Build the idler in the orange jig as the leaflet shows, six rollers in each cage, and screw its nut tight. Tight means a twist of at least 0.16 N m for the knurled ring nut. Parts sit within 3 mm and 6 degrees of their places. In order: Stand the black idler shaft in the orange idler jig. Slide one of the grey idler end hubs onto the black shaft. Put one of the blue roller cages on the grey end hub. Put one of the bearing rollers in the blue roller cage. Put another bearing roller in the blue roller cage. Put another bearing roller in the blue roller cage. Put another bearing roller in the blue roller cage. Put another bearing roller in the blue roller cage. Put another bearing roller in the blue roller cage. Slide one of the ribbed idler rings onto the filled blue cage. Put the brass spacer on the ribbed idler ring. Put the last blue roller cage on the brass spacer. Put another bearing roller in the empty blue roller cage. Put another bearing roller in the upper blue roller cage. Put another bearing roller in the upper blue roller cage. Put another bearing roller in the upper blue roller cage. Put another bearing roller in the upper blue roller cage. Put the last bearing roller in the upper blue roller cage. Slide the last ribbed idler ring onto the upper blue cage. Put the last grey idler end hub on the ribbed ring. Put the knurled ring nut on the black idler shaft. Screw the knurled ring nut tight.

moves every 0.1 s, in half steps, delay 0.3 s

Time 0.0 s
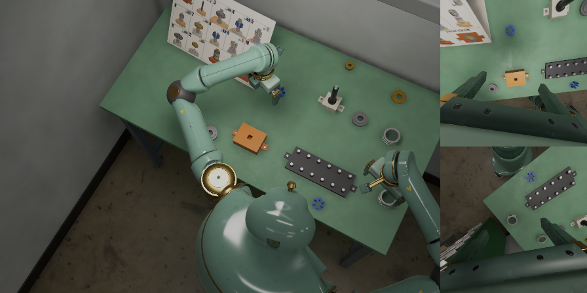C570 R586851341502600504439498579110e609801272 L504860428502600502563500422110e438836417

hold
R500494498 L498494500
R498484498e494482498 L498484498e496480498
R498470498e490466495 L498470498e494462494
R496458498e486454495 L498458498e494450494
R496452498e484450495 L498450496e496450494
R500446498e484448495 L500446498e498448496
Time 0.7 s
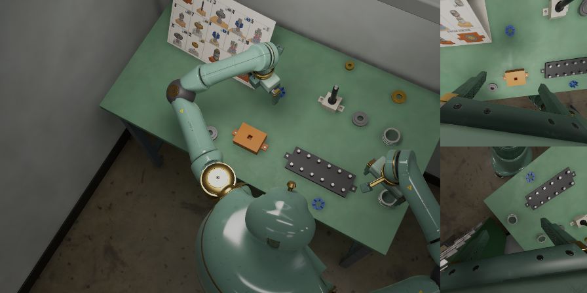C570 R586848341502600504439498579110e608799272 L504858428502600502563500422110e438834417

R500448500e486450495 L500448500e498448496
R500454500e488454495 L500454500e496450494
R500460500e490458495 L498460500e496454496
R500460500e490458495 L500460500e496456496
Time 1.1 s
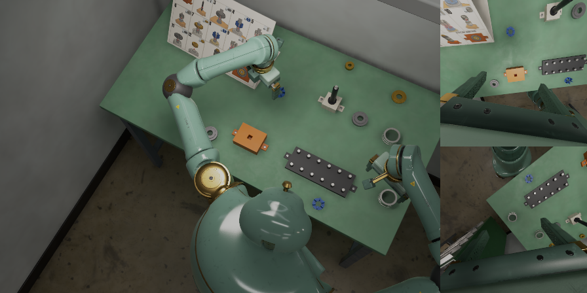C570 R586837341502600504439498579110e605788271 L504846428502600502563500422110e438823415

R500456500e490456495 L500456498e498454496
R500458498e490456495 L500456498e498454496
R500460498e490458495 L500458500e498456496
R500464500e492462498 L500462500e498460496
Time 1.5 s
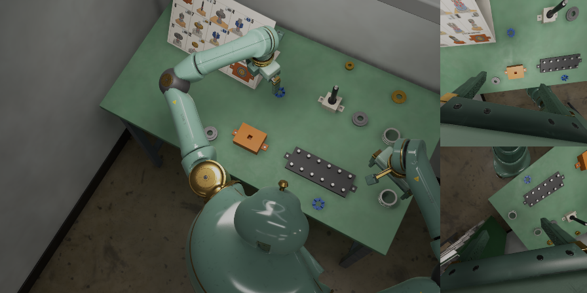C570 R586828341502600504439498579110e602778270 L504837428502600502563500422110e437812414

R500462500e494462498 L500464500e498460496
R500462500e494460498 L500462500e498456496
R500466500e494460500 L500466498e496456496
R500478500e496470500 L500476498e496464496
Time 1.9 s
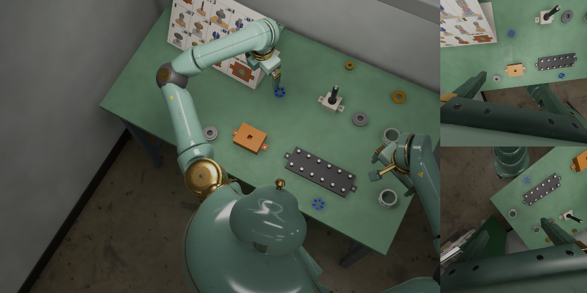C570 R586819341501600504439498579110e600769270 L504828428502600502563500422110e437802414

R500490500e500486500 L500490500e498482498
Le500498500
hold
hold
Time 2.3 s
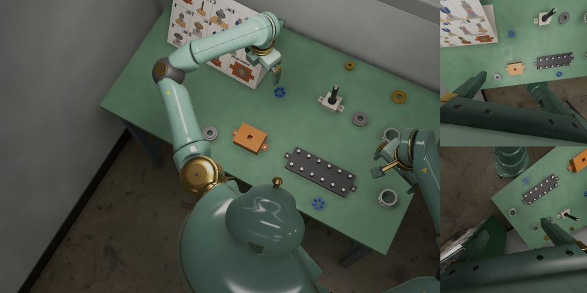C570 R586813341502600504439498579110e599761270 L504822428502600502563500422110e437793413

hold
hold
R498500500
R494502504502500504500
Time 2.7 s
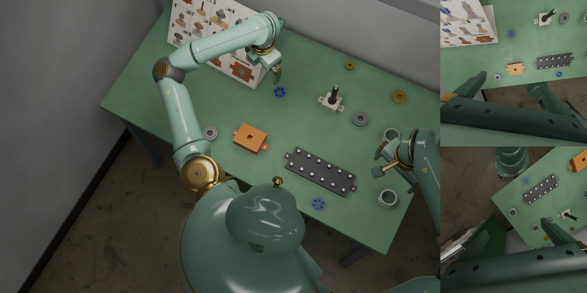C570 R586813341502600504439498579110e599761270 L504822428502600502563500422110e437793413

R486504505505500510500e504504496
R479506509509498515500e506506492
R473506513511498521500e510512493
R465506518515500527500e513516491
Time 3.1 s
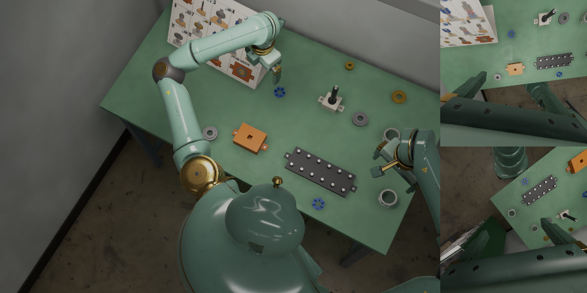C570 R585814342499600505439495579110e599761270 L504822428502600502563500422110e437793413

R459504524518504531500e515520487
R453500525520506537500e517524487
R446492529524508543500e519526483
R444482533525514549500e521530481
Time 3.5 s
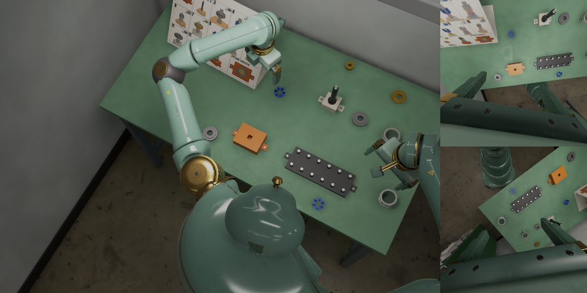C570 R578815345482597515441478578110e601763268 L504822428502600502563500422110e437793413

R448470537525520555500e521534479
R456456542527526562500e521536477
R465444544526532566500e522540473
R483432547524538569500e519540475
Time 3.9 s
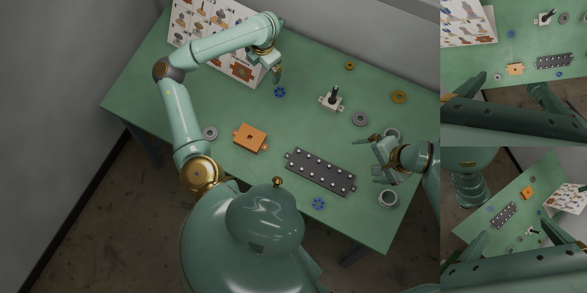C570 R566812352454582533460448575110e605769265 L504822428502600502563500422110e437793413

R507426548520546573500e520544469
R535426546516552577500e520548465
R566436544510558579500e518550463
R594450537503564582500e514548463 Le500498498
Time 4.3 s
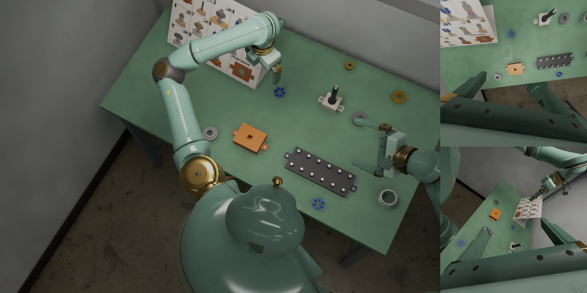C570 R561799363434545560512427568110e609777260 L504822428502600502563500422110e437793413

R617472529495566582500e512546461
R637504518487568581500e510546461
R646534502481570581500
R645570484474570579500e504544458
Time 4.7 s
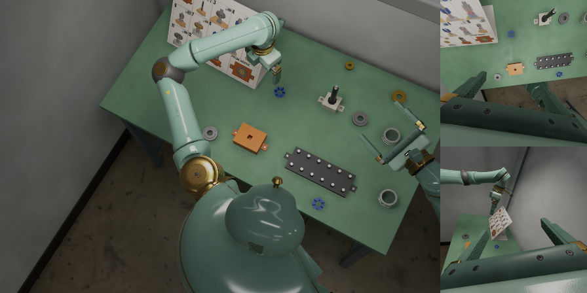C570 R577787372453507588576452544110e613786253 L504822428502600502563500422110e436792413

R634598463468568574500e502544458
R617624444462564572500e500542458
R600646425454562568500e498538458 L500500500
R583652407449556557500e496528460
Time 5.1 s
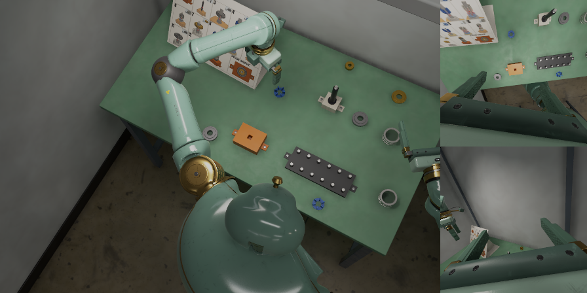C570 R609797372500508600599511499110e614795245 L504822428502600502563500422110e436792413

R567656386445550547500e494526458
R551650371442542537500e491528453
R536640358438532531500e489526453
R522624353436522526500e488518457
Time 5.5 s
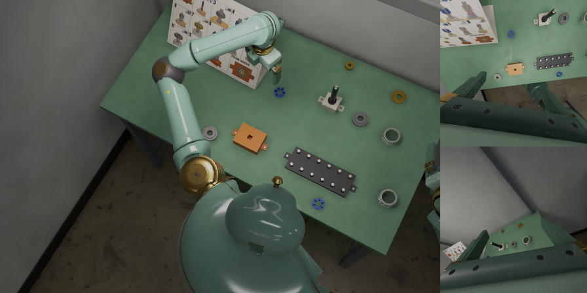C570 R630829354529548583574544449110e614803235 L504822428502600502563500422110e436792413

R506608354440512527500e488516459
R494588363445506525500e488512463
R483572371451502525500e488510467
R478554385457498524500e488510469
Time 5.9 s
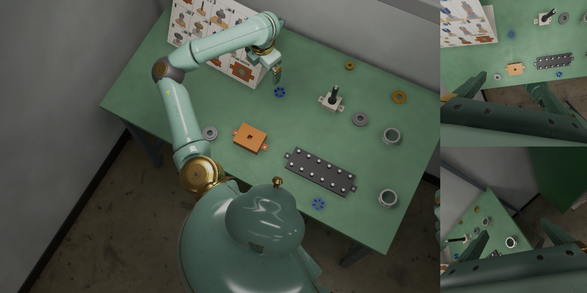C570 R637858323528584546551528419110e612808225 L504822428502600502563500422110e436792413

R476542398463496522500e489508475
R477530415469496520500e491502479
R478522431475496519500e493502484
R481514445481496515500e495502488
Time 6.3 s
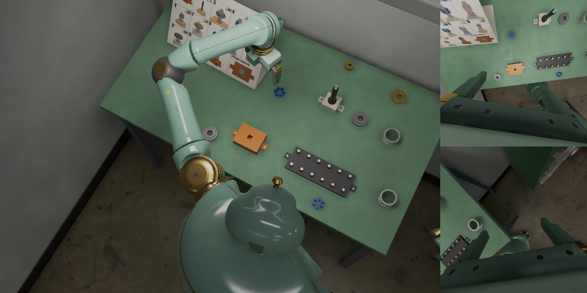C570 R633873296512598515548507413110e609811216 L504822428502600502563500422110e436792413

R488508461487496509500
R493504476492496506500
R497502490
R498500498
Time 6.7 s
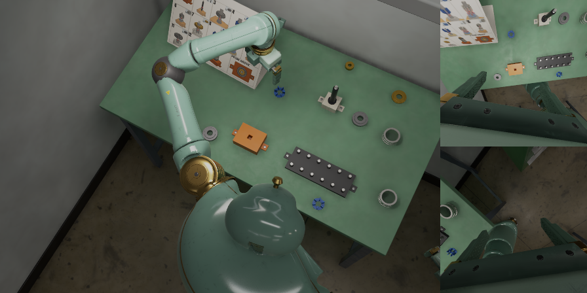C570 R629877282500600499550499414110e607812212 L504822428502600502563500422110e436792413

hold
hold
B500500502
B501502508
B503505517
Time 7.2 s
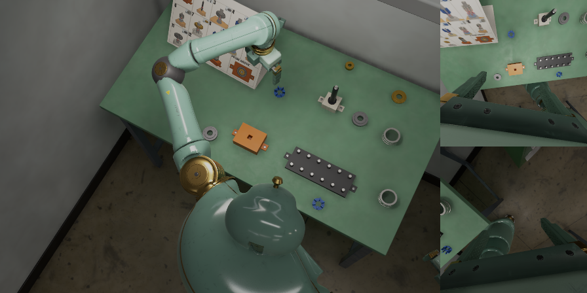C570 R628878280498600496551498414110e606811212 L504822428502600502563500422110e436792413

B504507527
B505510537
B507512547
B508514555
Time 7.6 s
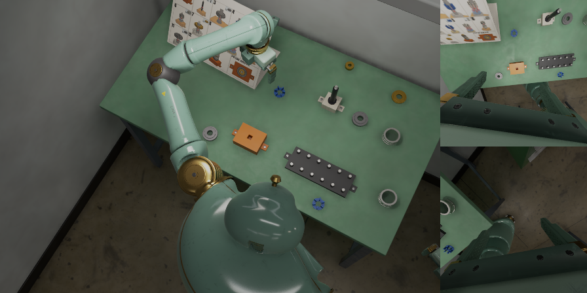C570 R628878286498600496555498416110e608811216 L498822430502600502566500425110e433792412

B509517562
B510519568
B510519572
B510520577
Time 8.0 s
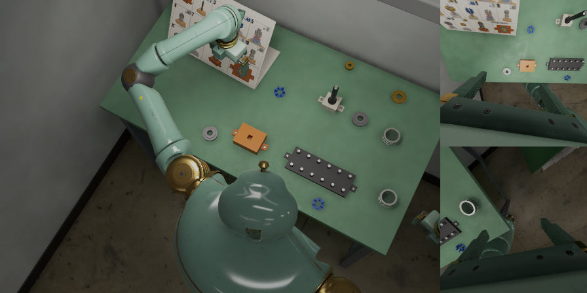C570 R625878314499600496567498425110e615811238 L475822436501600502577500436110e415792409

B511521580
B511522579
B510521577
B510520576
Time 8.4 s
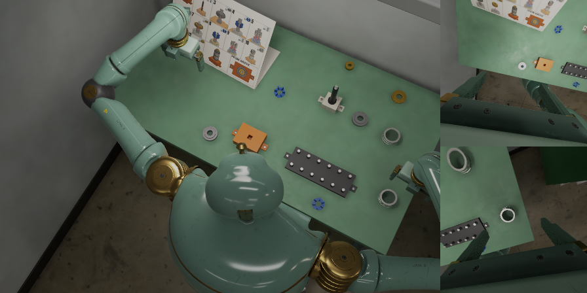C570 R613878353500600496582498442110e620811276 L439822438501600503589500455110e387792398

B510519572
B510518567
B509517561
B507514553
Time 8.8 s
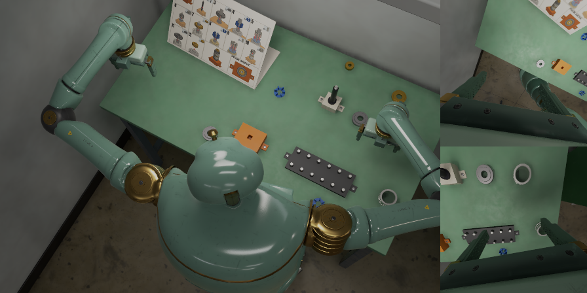C570 R591878389501600496593498463110e616811317 L402822431501600503597500477110e361792381

B506512545
B506510536
B504507526
B502504517
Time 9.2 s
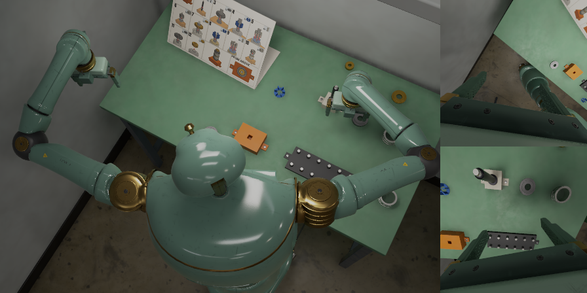C570 R569878413502600496598497480110e606811348 L376823421500600503600500494110e344792362

hold
hold
hold
hold
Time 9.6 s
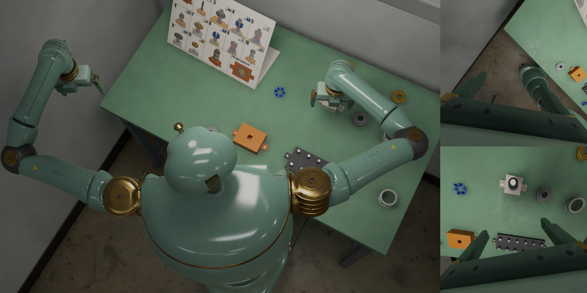C570 R559878421502600496599497487110e600811361 L366823415500600503600500501110e337792353

hold
hold
hold
R504496508
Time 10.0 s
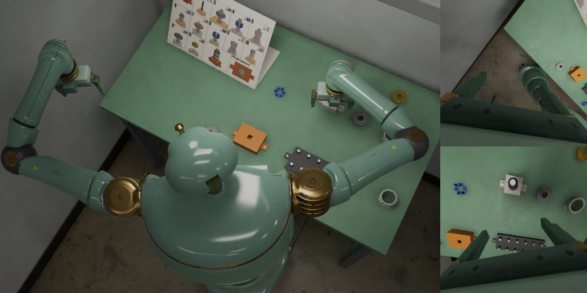C570 R560878421502600496599498487110e600811361 L366822415500600503600500501110e337792353

R509492523500500500460
R516486545500500500460
R520480563500500500460
R522478565500500500478
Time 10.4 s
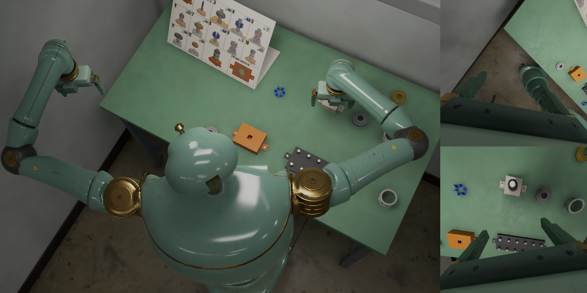C570 R560877422502600496599498487110e600811362 L367822415500600503600500501110e337792353

R521480557
R516488543
R510500529
R507522516
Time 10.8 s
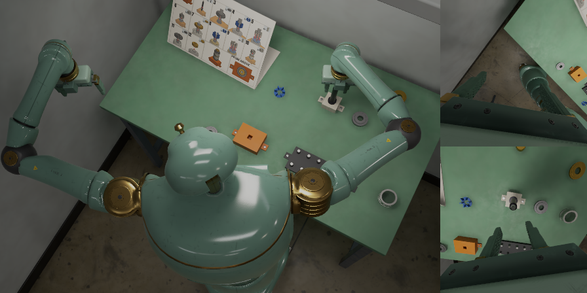C570 R565874435501600495599498487050e596812369 L367822415500600503600500501110e337792353

R504538508
R500536502
R500522500
R500510500
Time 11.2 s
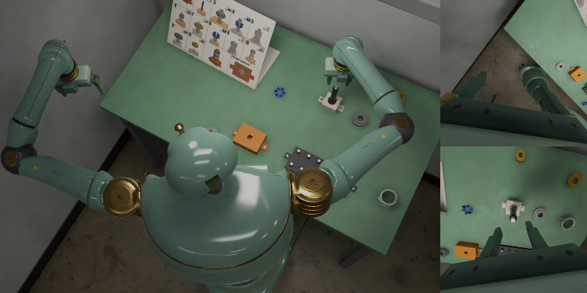C570 R567876441502600495599498487050e592813373 L367822415500600503600500501110e337792353

hold
hold
R500500498
hold
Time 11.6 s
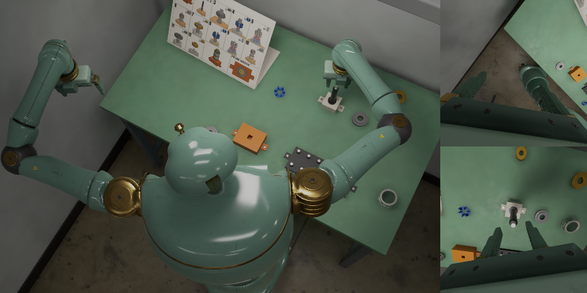C570 R567880441502600496599498487050e591815373 L367822415500600503600500501110e337792353

hold
R498508498
R498520500
R500534500
R500542500
R502544500
R502542500
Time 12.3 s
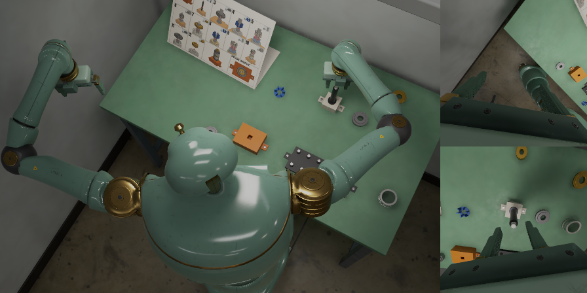C570 R567883441502600496599498487050e591816374 L367822415500600503600500501110e337792353

R500532498
R500520500
R500510500
R498504500500498500460
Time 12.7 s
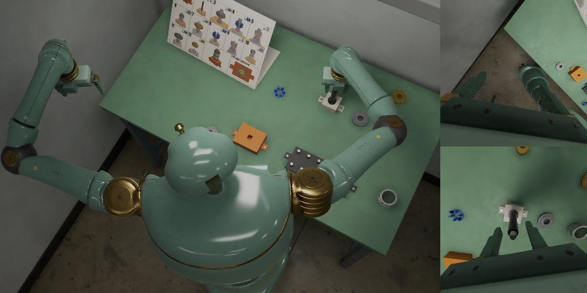C570 R567892441502600496599498487050e589821374 L367822415500600503600500501110e337792353

R498500498500498500460
R500500498502500500460
R500500500502500500480
R500498500500500500500
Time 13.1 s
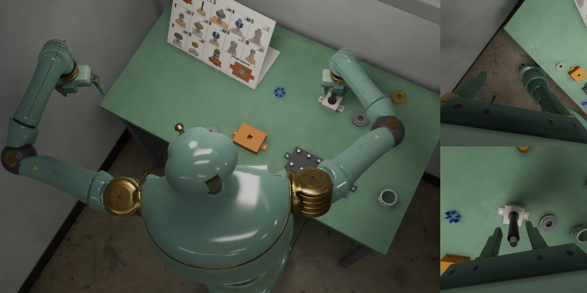C570 R567895441502600496599498488048e588822374 L367822415500600503600500501110e337792353

R500486500
R500472500
R500452498
R496440496
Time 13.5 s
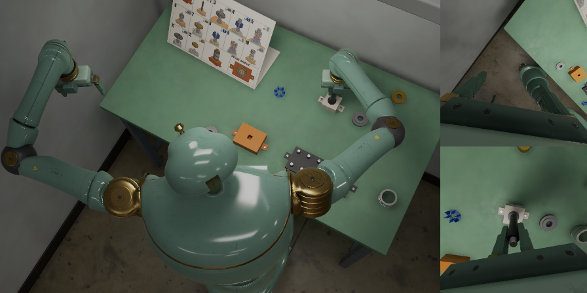C570 R567895441502600496599498488019e589822374 L367822415500600503600500501110e337792353

R482448491
R463464484
R433480472e500486506
R410490463
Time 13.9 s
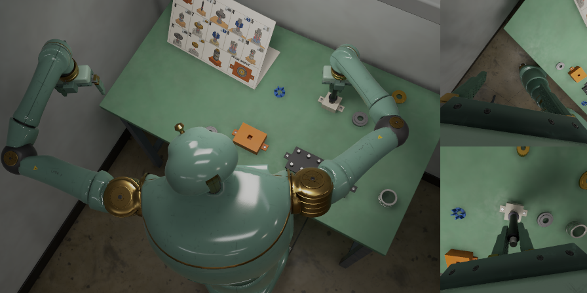C570 R566887441502600496599498488019e591818373 L367822415500600503600500501110e337792353

R398492454
R391492450
R389492448
R385490449
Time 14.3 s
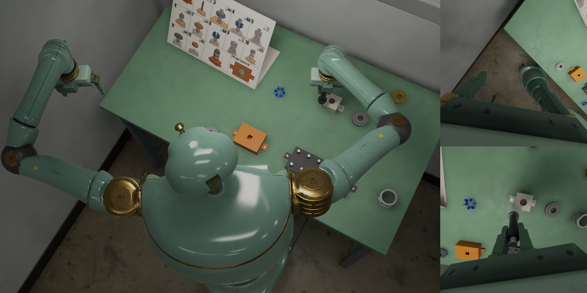C570 R553882435502600496599497488019e591816374 L367822415500600503600500501110e337792353

R387490452
R388490454
R390490454
R392490454
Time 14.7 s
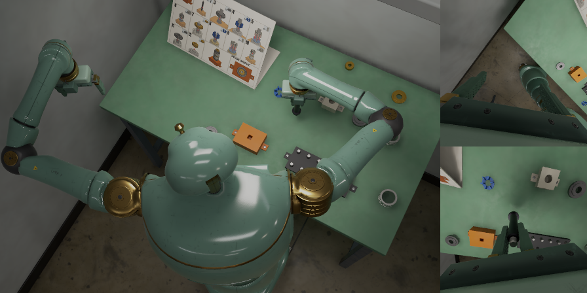C570 R529881425502600496599498488019e585817380 L367822415500600503600500501110e337792353

R400494456
R416500461
R442516471
R465530480
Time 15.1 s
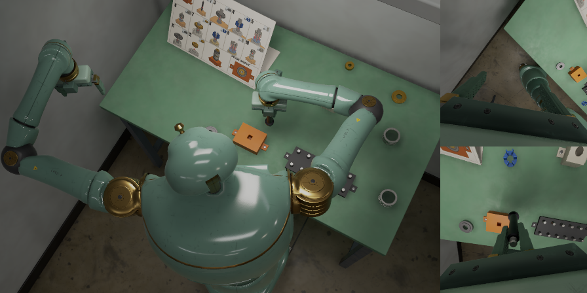C570 R505879415502600496599497488019e572818390 L367822415500600503600500501110e337792353

R484530491
R496522498
R500512498
hold
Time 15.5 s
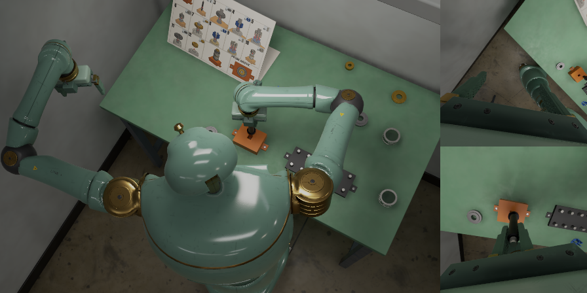C570 R491883408502600496599497488019e562821395 L366822415500600503600500501110e337792353

R500498500
hold
hold
hold
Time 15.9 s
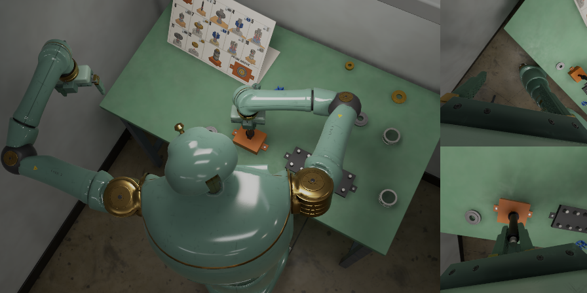C570 R490887408502600496599498488019e561823395 L367822415500600503600500501110e337792353

R500500498
R496502498
R496506498
R498506498
R500508498
R500508498
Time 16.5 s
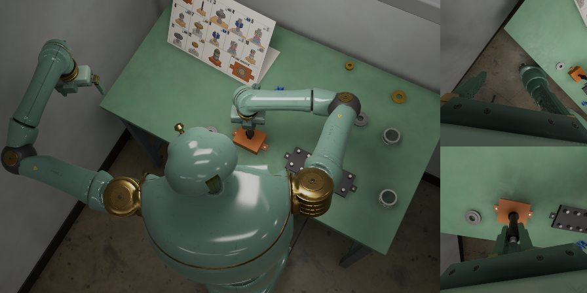C570 R490887408502600496599498488019e560823395 L367822415500600503600500501110e337792353

R500508500
R500508500
R500508500
R500508500
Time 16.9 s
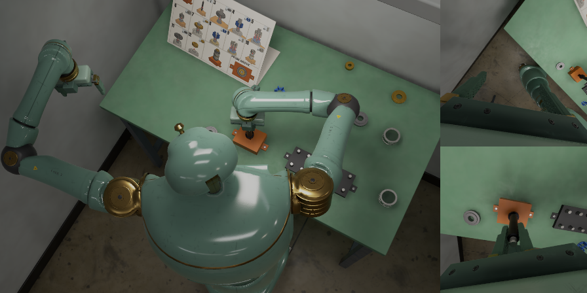C570 R490890408502600496599498488019e560825394 L367822415500600503600500501110e337792353

R500508500
R500508500
R500506500
R500504500
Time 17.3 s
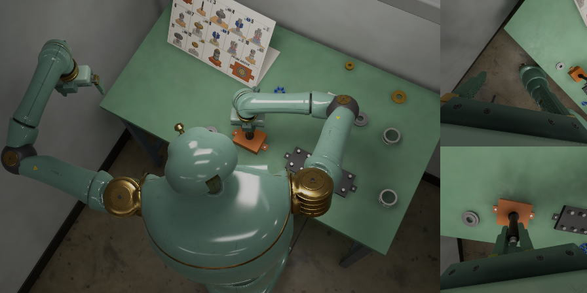C570 R490892408502600496599498488019e560827394 L367822415500600503600500501110e337792353

R500504500
hold
hold
hold
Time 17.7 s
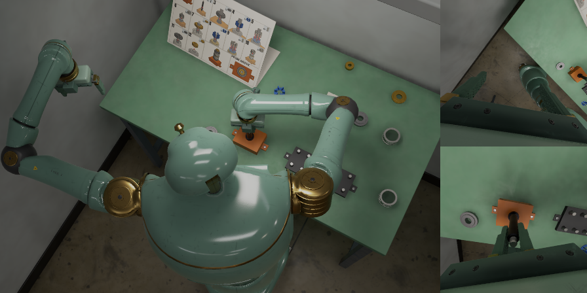C570 R490894408502600496599498488019e560828394 L367822415500600503600500501110e337792353

R500498498500500500530
hold
hold
R500500500
R500494500
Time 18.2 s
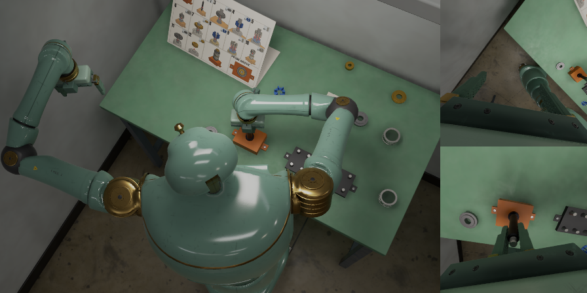C570 R490894408502600496599498488023e560828393 L367822415500600503600500501110e337792353

R500482498
R500462498
R502438500
R500428502502498500500
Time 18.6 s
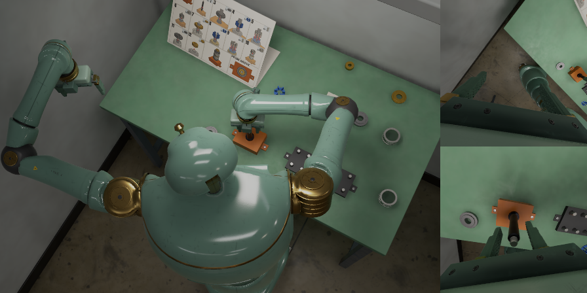C570 R490894408502600496599498488049e560828394 L367822415500600503600500501110e337792353

R494432502504496500500
R482454505508490498500
R465480508514478499500
R447506513522466501500
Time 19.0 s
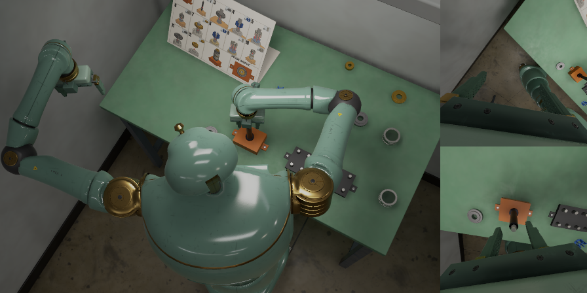C570 R490882408501600497599498488049e561820396 L367822415500600503600500501110e337792353

R433522518530458502500
R423538518534454506532
R419554517533452510500
R419566517533454512500
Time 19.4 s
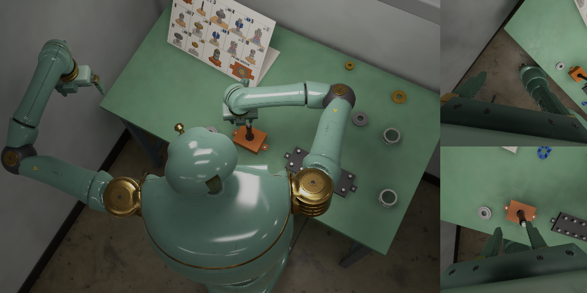C570 R482877410501600508600499504049e555818399 L366822415500600503600500501110e337792353

R421576516531454516500
R433576510527460516500
R448570507523466515500
R464562504515476511500
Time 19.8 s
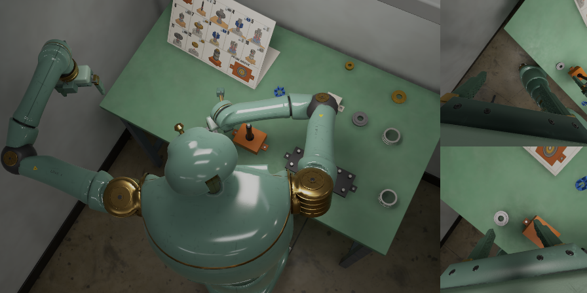C570 R464888415489595530592498538081e545831397 L367822415500600503600500501110e337792353

R480558503
R492548502
R498534500
R502518500
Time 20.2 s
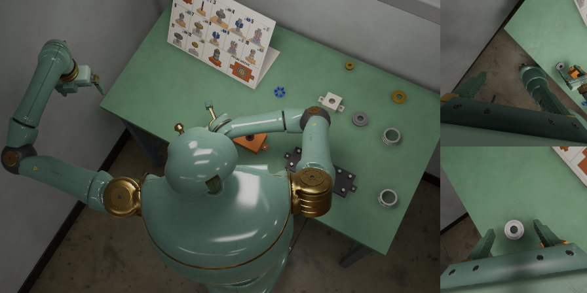C570 R452903417472587540580498560081e541842392 L367822415500600503600500501110e337792353

hold
R502502498
hold
hold
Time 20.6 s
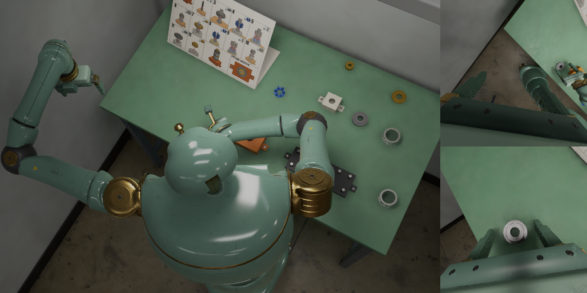C570 R451911417471587540580499560081e539845390 L366822415500600503600500501110e337792353

hold
R500512498
R498524496
R498526496
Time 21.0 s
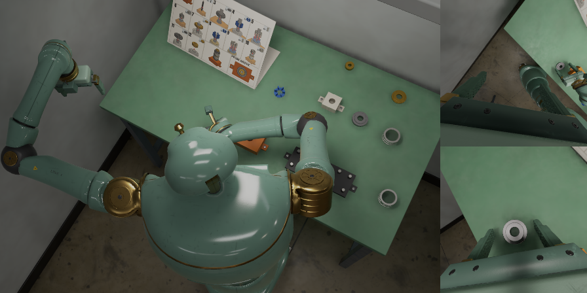C570 R451911417471587540580499560081e539845389 L366822415500600503600500501110e337792353

R500522496
R500514496
R500506498
hold
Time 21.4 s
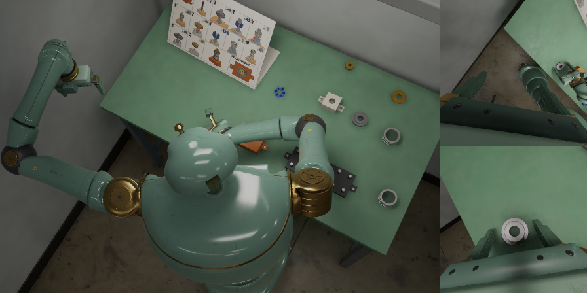C570 R451916417471587540580499560081e538847388 L366822415500600503600500501110e337792353

hold
R500500500500500502460
R500500500500500500460
R502498500500500500460
R500498498502500500490
